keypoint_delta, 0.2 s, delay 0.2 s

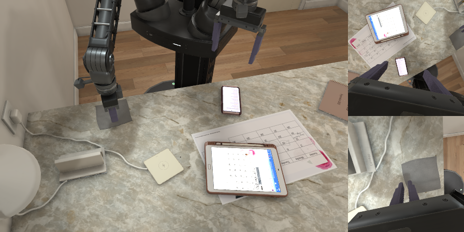R -207 716 599, -1 100 4, -32 -4 95, 14. L 189 468 651, 0 100 0, -86 0 51, 110. Camera 774, 1 76 64, 100 -2 0

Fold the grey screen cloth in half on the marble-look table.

R499510500 L500500500500500500500500500
